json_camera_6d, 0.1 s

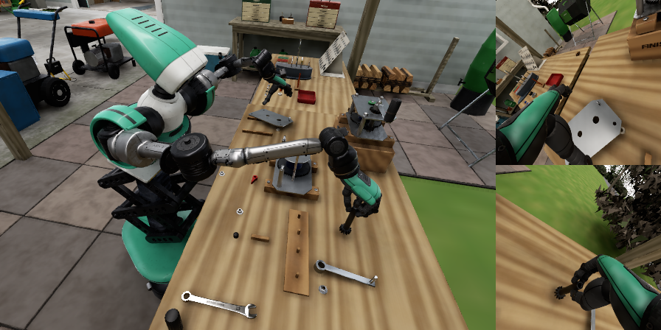R 282 118 662, -5 78 62, 94 25 -24, 9, tips 15 35 124, 24 59 125, 6 59 124, -10 42 56, -22 41 51. L 135 -293 1149, -5 78 62, -76 37 -53, 96, tips 15 36 106, 21 -129 107, 4 -130 108, -13 -131 104, -30 -123 86. Base. Camera 1447, 5 -78 -62
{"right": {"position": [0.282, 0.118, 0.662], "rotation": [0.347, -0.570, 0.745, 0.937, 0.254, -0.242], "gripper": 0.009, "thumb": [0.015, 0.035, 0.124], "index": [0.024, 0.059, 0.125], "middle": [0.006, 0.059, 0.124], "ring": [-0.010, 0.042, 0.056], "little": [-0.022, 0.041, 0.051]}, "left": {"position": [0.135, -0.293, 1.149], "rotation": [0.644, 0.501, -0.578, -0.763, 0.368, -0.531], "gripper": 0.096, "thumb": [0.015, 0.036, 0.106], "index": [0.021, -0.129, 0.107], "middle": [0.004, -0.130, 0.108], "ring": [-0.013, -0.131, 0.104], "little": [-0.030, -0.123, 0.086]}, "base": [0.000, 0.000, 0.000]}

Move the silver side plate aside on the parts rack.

{"right": {"position": [0.263, 0.104, 0.652], "rotation": [0.345, -0.572, 0.744, 0.937, 0.253, -0.240], "gripper": 0.000, "thumb": [0.017, 0.046, 0.121], "index": [0.023, 0.052, 0.123], "middle": [0.006, 0.055, 0.123], "ring": [-0.010, 0.043, 0.056], "little": [-0.021, 0.041, 0.051]}, "left": {"position": [0.135, -0.293, 1.149], "rotation": [0.644, 0.501, -0.578, -0.763, 0.368, -0.531], "gripper": 0.096, "thumb": [0.015, 0.036, 0.106], "index": [0.021, -0.129, 0.107], "middle": [0.004, -0.130, 0.108], "ring": [-0.013, -0.131, 0.104], "little": [-0.030, -0.125, 0.083]}, "base": [0.000, 0.000, 0.000]}
